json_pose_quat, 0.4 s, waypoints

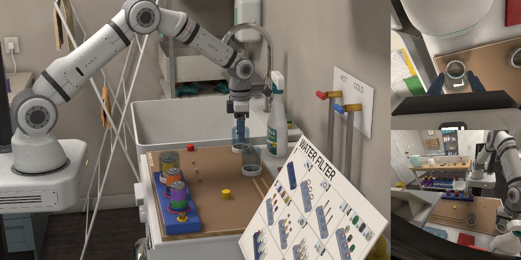R 662 230 69, 0 0 -100, -5 -100 0, 57. Base. Camera 450 -1549 708, 3 94 -33, 100 -5 -3
{"arm": {"position": [0.662, 0.230, 0.069], "rotation": [0.000, 1.000, -0.026, -0.002], "gripper": 0.057}, "base": [0.000, 0.000, 0.000]}

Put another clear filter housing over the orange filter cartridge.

{"arm": {"position": [0.651, 0.211, 0.120], "rotation": [0.000, 0.999, 0.042, 0.000], "gripper": 0.047}}
